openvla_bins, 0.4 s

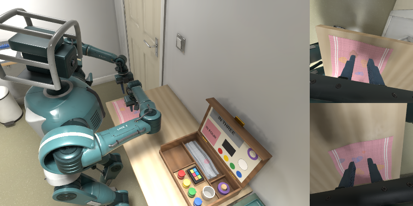R -121 33 1209, -8 57 82, -92 27 -27, 30. L -187 -80 1323, 8 84 54, 92 -27 28, 31. Base. Camera 944, 0 -72 -70

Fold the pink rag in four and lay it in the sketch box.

129 157 154 128 127 129 70 130 157 153 128 127 127 71 128 128 128
